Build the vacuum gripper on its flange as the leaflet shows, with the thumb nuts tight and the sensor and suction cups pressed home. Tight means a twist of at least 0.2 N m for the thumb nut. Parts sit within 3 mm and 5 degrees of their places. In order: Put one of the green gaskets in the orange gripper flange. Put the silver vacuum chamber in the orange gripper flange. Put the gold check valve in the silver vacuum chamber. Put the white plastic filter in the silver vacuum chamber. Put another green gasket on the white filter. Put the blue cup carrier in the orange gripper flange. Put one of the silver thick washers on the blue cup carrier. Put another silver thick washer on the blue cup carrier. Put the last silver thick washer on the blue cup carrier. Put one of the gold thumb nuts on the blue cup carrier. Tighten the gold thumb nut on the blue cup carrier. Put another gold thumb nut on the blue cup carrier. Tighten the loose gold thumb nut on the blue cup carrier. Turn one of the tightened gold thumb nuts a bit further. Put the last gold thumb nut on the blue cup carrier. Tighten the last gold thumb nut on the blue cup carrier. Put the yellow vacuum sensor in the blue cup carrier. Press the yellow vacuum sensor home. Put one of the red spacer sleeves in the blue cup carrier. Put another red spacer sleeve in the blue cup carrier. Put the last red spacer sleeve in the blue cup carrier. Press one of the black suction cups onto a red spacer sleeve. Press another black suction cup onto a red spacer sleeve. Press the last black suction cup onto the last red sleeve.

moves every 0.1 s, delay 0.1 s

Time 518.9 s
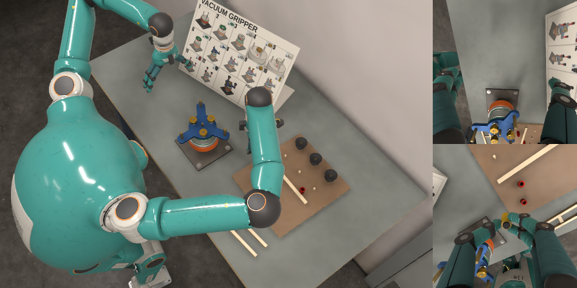C560 R524785421499600500511500401008t500487645i512513646m488511646e523731346 L456781486499600500582501557126t500584640i512417641m488417641e394727526

R486493501
R484491501500500499500
R483490501
R482490501500500499500
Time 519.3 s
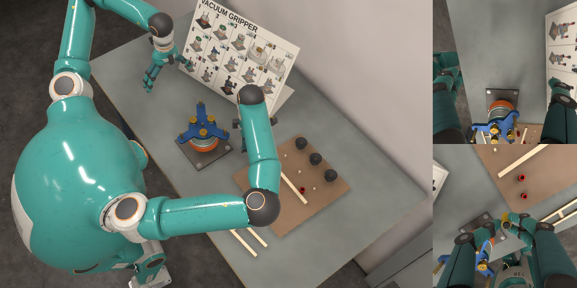C560 R520783421500600500511500401008t500487645i512513646m488511646e522729346 L456781486499600500582501557126t500584640i512417641m488417641e394727526

R482491501
R482491501i500494497
R482491501500500499500
R482491502
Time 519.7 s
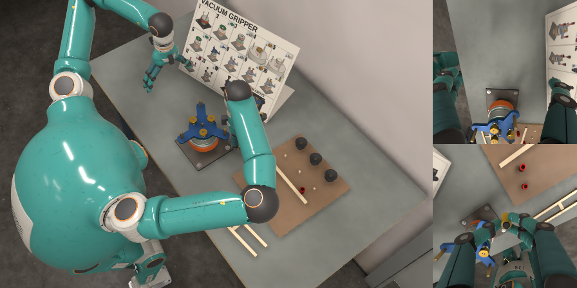C560 R511778421502600500511500401008t500487645i512513646m488511646e521726348 L456781486499600500582501557126t500584640i512417641m488417641e394727526

R482491503
R482493505
R483495508500500499500e496491511
R483496511
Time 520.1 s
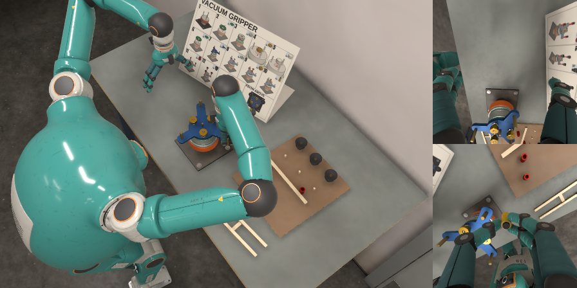C560 R503775423503600500511500401008t500487645i512513646m488511646e520724351 L456781486499600500582501557126t500584640i512417641m488417641e394727526

R484498512
R486499514
R487499515
R487500516
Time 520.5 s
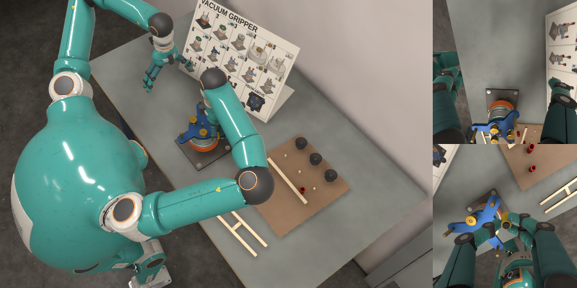C560 R497774428504600500511499401008t500487645i512513646m488511646e519721357 L456781486499600500582501557126t500584640i512417641m488417641e394727526

R487500516
R488500516
R487501516
R487502515
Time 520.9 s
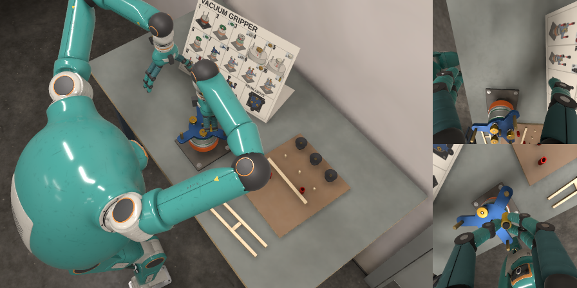C560 R492774434504600500511499401008t500487645i512513646m488511646e517720366 L456781486499600500582501557126t500584640i512417641m488417641e394727526

R489504514
R491505512
R493505509t500507497i500494498m500496499
R495504506
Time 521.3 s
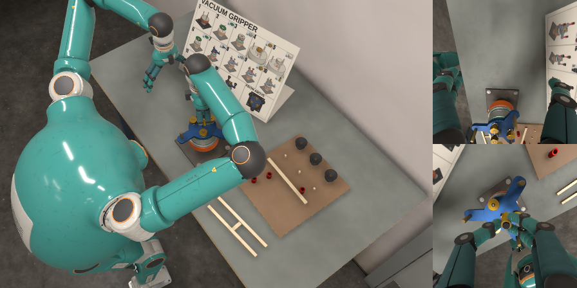C560 R486775441504600500511499401008t500487645i512513646m488511646e515720373 L456781486499600500582501557126t500584640i512417641m488417641e394727526

R497502504
hold
Rt500504498i500496499m500497499
hold
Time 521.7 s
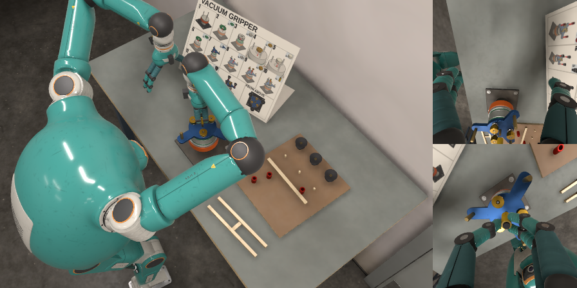C560 R485776443504600500511499401008t500487645i512513646m488512647e514721375 L456781486499600500582501557126t500584640i512417641m488417641e394727526

R500500499500500501500
R500503499499500503500
R501505500498500505500
R501503500
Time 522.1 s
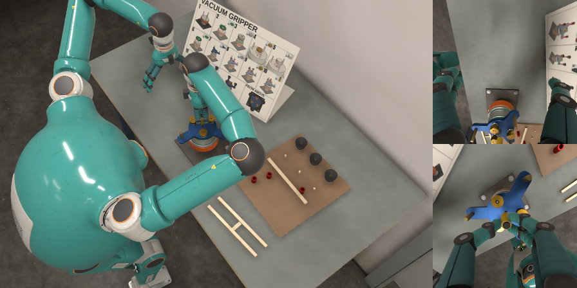C560 R485777443502600499511499401008t500487645i512513646m488512647e515721375 L456781486499600500582501557126t500584640i512417641m488417641e394727526

R500501500
hold
hold
R500501500
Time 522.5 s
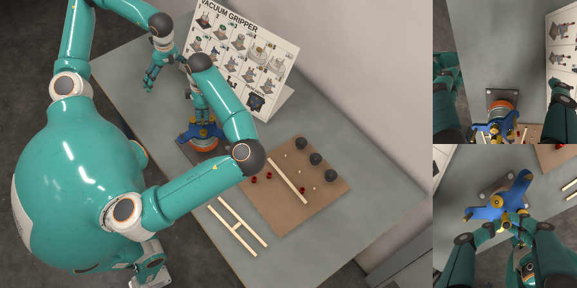C560 R485777443499600498511498401008t500487645i512513646m488512647e515723375 L456781486499600500582501557126t500584640i512417641m488417641e394727526

R500502500
R500503500
R500503500
R500502500
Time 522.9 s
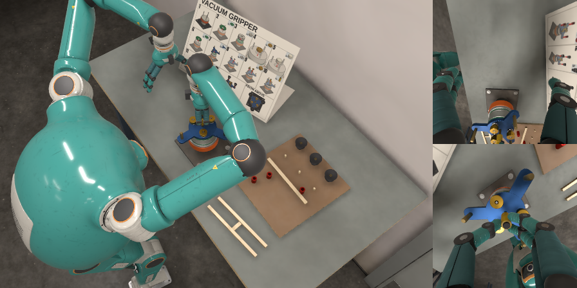C560 R485778443499600498511498401008t500487645i512513646m488512647e515723375 L456781486499600500582501557126t500584640i512417641m488417641e394727526

R500502500
R500503500
R500504500t500503499m500496498e500499500
R500504500
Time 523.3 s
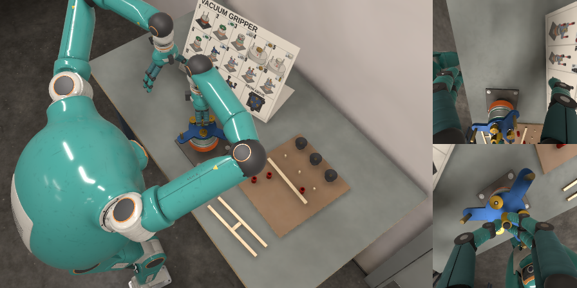C560 R485780443499600498511498401006t500488644i512512646m488511646e516723375 L456781486499600500582501557126t500584640i512417641m488417641e394727526

R500503500m500497499
R500506499
R500502500
hold
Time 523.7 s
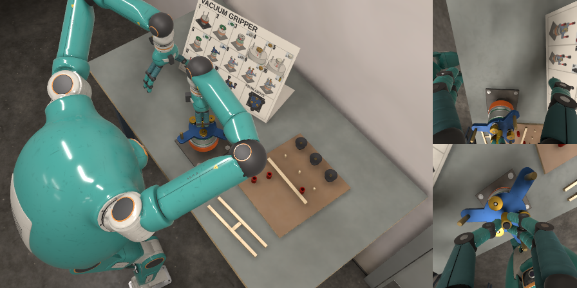C560 R485781442499600498511498401006t500488644i512512646m488510646e516724375 L456781486499600499582501557126t500584640i512417641m488417641e393726526

R500500500
hold
hold
Rt500507497i500495498m500495498
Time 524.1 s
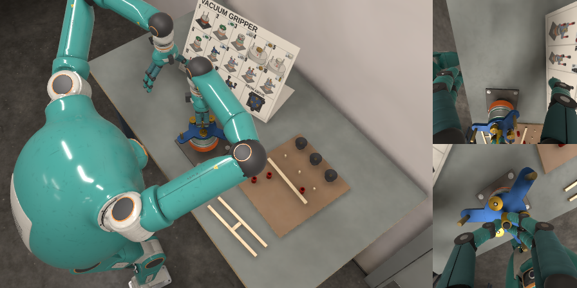C560 R485781443499600498511498401006t500488644i512512646m488510646e516724375 L456781486499600500582501557126t500584640i512417641m488417641e393725526

Rt500512495i500491496m500491496
Ri500490496
R500500501
R500501501m500491496
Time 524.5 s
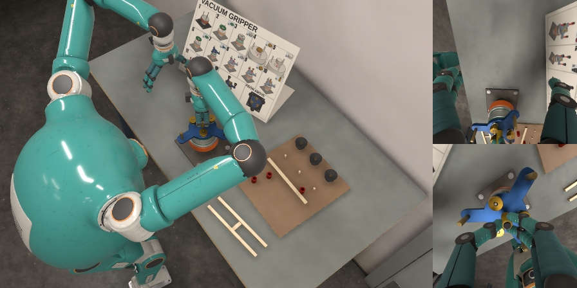C560 R485781442499600498511498401001t500491643i512511646m488508645e516724375 L456781486499600500582501557126t500584640i512417641m488417641e393725526

R500502501t500510496i500489496m500490496
R500503501t500512494i500487495m500488495
R500503501t500514493i500486494m500487494
R500504501i500485494m500486494
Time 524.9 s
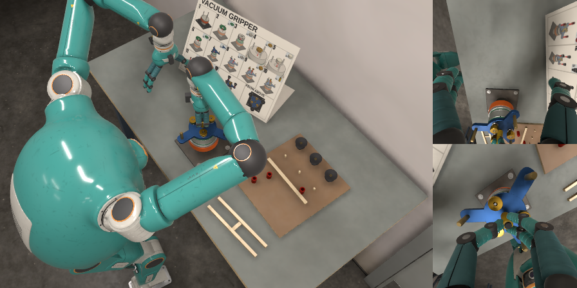C560 R485781442499600498511498401001t500492643i512511646m488508645e516724375 L456781486499600500582501557126t500584640i512417641m488417641e393725526

R500505501t500514492i500484493
R500506501
R501506501500500501500t500514493
hold
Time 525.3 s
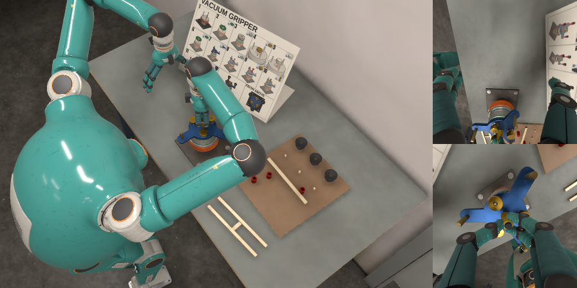C560 R485782442499600498511498401000t500493643i512511646m488508645e516724375 L456781486499600500582501557126t500584640i512417641m488417641e393725526

R501505501
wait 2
R500503501t500510496i500487495m500489495
R500501501t500507497i500490496m500491496
Rt500505498i500491497m500493497
Rt500504499i500492497m500494498
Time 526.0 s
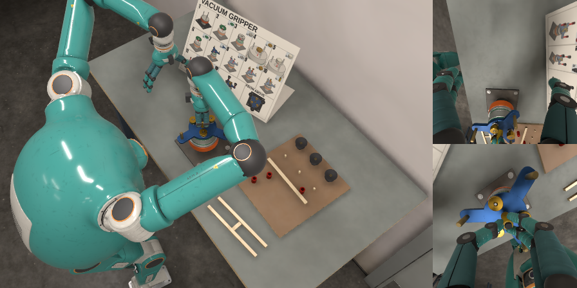C560 R485782443498600497511497401000t500492643i512512646m488508646e516724376 L456781486499600500582501557126t500584640i512417641m488417641e393726526

Rt500503499i500493497m500495498
Rt500502499
R501500500t500502499i500494498m500496498
hold
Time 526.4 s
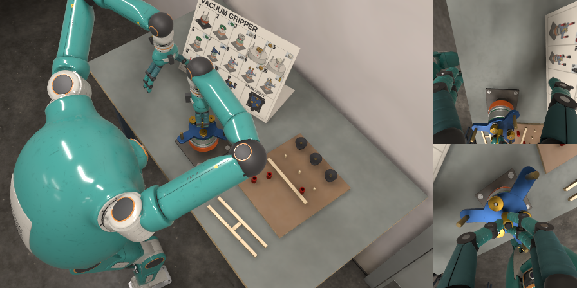C560 R485782443498600497511498401001t500492643i512512646m488508646e516724376 L456781486499600500582501557126t500584640i512417641m488417641e393725526

Rt500501500i500497499m500498499
Ri500501500m500501500
Rt500499500i500502500m500502500
Rt500497500i500503500m500503500
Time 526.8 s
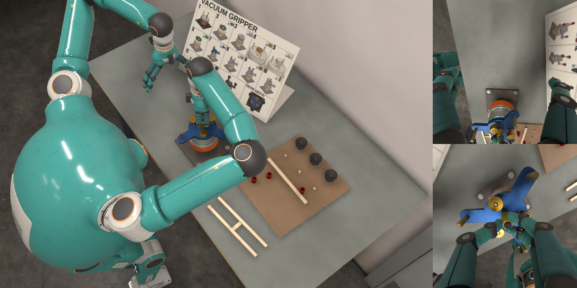C560 R485782443498600498511498401002t500491644i512512646m488508646e516724375 L456781486499600500582501557126t500584640i512417641m488417641e393725526

Rt500496500i500504500m500504500
Rt500491500i500509500m500511500
Rt500492501
Rt500493501i500504500
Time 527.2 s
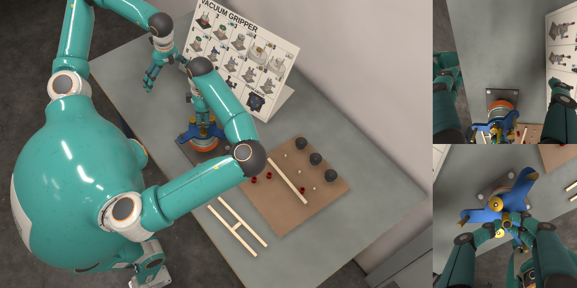C560 R485782443498600498511498401011t500486644i512516646m488513646e516724375 L456781486499600500582501557126t500584640i512417641m488417641e393725526

Rt500496501m500503501
hold
R500499500t500498501m500501501
R499496500
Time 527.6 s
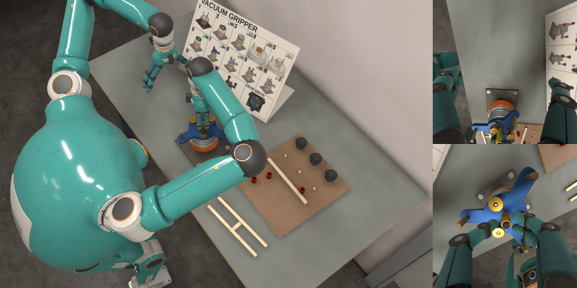C560 R485782443498600498511498401023t500480645i512520646m488520647e516724375 L456781486499600500582501557126t500584640i512417641m488417641e393725526

R499491500501500499500
R500488500502500499500
R500486498502500499500
R501487496
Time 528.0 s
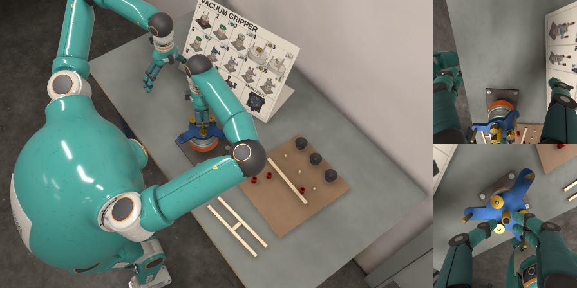C560 R485778443499600500511500401025t500478646i512520646m488520647e516723375 L456781486499600500582501557126t500584640i512417641m488417641e393725526

R501490493
R502495490
R502498489
R502500490
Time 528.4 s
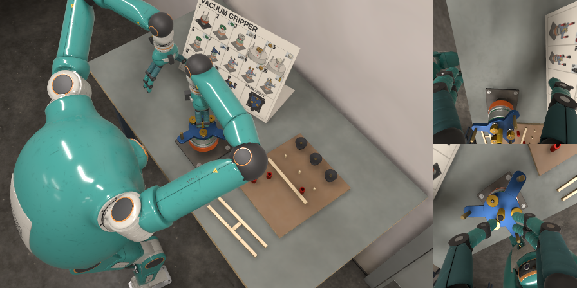C560 R485774439500600500511500401025t500478646i512520646m488520647e516721371 L456781486499600500582501557126t500584640i512417641m488417641e393725526

R502501493
hold
R500500499
hold
